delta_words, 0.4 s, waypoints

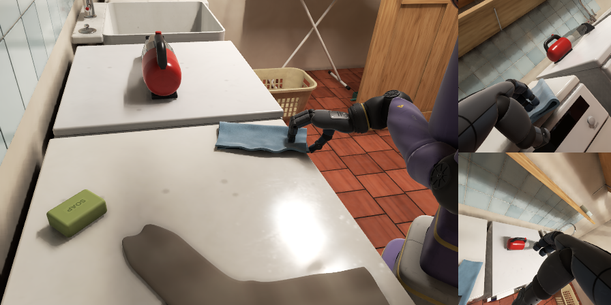R 157 -26 813, 0 100 0, -85 0 52, 83, tips 17 -11 104, 26 92 107, 7 92 107. L 185 449 722, -49 87 4, 87 49 -4, 42, tips 17 -11 105, 26 -69 106, 7 -69 106. Camera 452, 2 56 83, 100 -4 0

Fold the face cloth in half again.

R right 0 L right 11 down 5 tipaway 0 close 1t500500500i500500500m500500500
